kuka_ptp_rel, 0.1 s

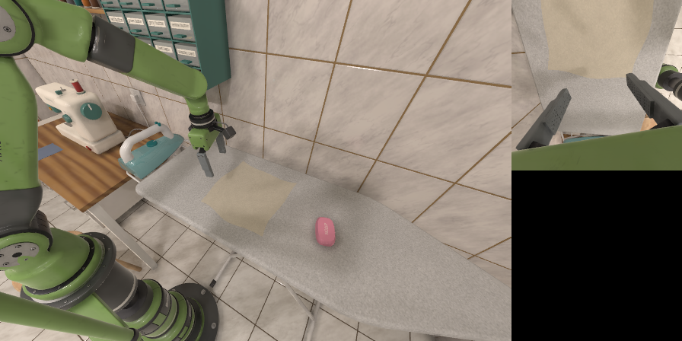R joints 14 25 101 -18 57 47, 403 -108 996, 7 -5 -100, -96 -27 -5, 99. Camera 71 -440 1390, 63 35 -70, 49 -87 0

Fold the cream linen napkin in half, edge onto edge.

PTP_REL {A1 2.39, A2 2.30, A3 -2.22, A4 0.18, A5 0.97, A6 1.28}
